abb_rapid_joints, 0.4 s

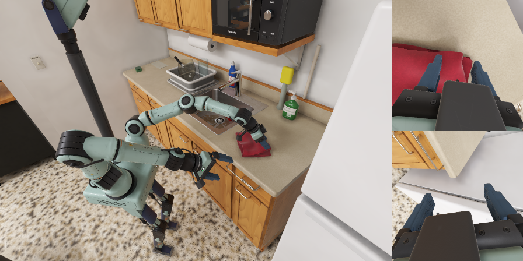R joints 25 8 36 122 -127 3 8, 478 -110 1070, 75 34 -57, 52 24 82, 94. L joints 11 60 42 50 102 -55 -141, 689 177 957, 56 8 -82, 14 -99 1, 56. Torso joints 337. Camera 510 -637 1706, -18 76 -63, 98 15 -10
T_ROB_R: MoveAbsJ [25.2,7.8,35.5,122.3,-126.8,3.1,7.7], vmax, fine, tool0;
T_ROB_R: g_MoveTo 93.9;
T_ROB_L: MoveAbsJ [10.7,60.3,42.4,50.1,102.1,-54.8,-140.7], vmax, fine, tool0;
T_ROB_L: g_MoveTo 55.9;
Set_torso [336.5];

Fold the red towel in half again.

T_ROB_R: MoveAbsJ [25.2,7.8,35.6,122.3,-126.8,3.1,7.7], vmax, fine, tool0;
T_ROB_L: MoveAbsJ [10.7,64.5,41.4,47.1,100.6,-52.0,-140.9], vmax, fine, tool0;
